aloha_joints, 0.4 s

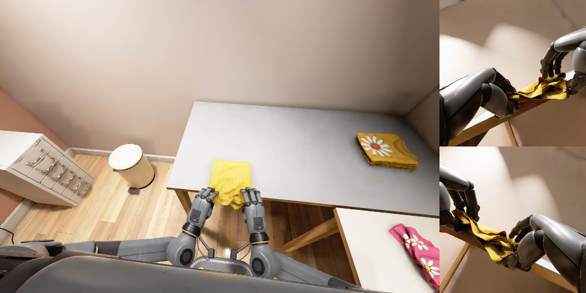R joints -1 42 -70 92 -102 -66 144, 386 -60 792, 81 27 -52, 55 -3 83, 43, tips 17 17 123, 26 77 125, 6 77 124, -15 77 121. L joints 6 46 -78 93 -99 -67 146, 382 56 795, 78 -33 -53, -55 2 -83, 4, tips 17 -36 122, 24 -56 125, 6 -58 125, -13 -51 121. Torso joints 682. Base. Camera 125 8 1431, 62 7 -78, 11 -99 0
[0.101, 0.796, -1.359, 1.628, -1.729, -1.170, 2.556, 0.05, 0.017, -0.036, 0.122, 0.024, -0.056, 0.125, 0.006, -0.058, 0.125, -0.013, -0.051, 0.121, -0.018, 0.726, -1.227, 1.606, -1.785, -1.144, 2.521, 0.45, 0.017, 0.017, 0.123, 0.026, 0.077, 0.125, 0.006, 0.077, 0.124, -0.015, 0.077, 0.121, 0.682, 0.000, 0.000, 0.000]

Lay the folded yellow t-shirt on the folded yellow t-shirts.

[0.101, 0.795, -1.359, 1.626, -1.728, -1.168, 2.556, 0.00, 0.018, -0.049, 0.118, 0.023, -0.046, 0.121, 0.006, -0.052, 0.122, -0.013, -0.050, 0.121, -0.007, 0.720, -1.221, 1.598, -1.779, -1.134, 2.523, 0.43, 0.017, 0.018, 0.123, 0.026, 0.076, 0.125, 0.006, 0.076, 0.124, -0.015, 0.076, 0.121, 0.682, 0.000, 0.000, 0.000]
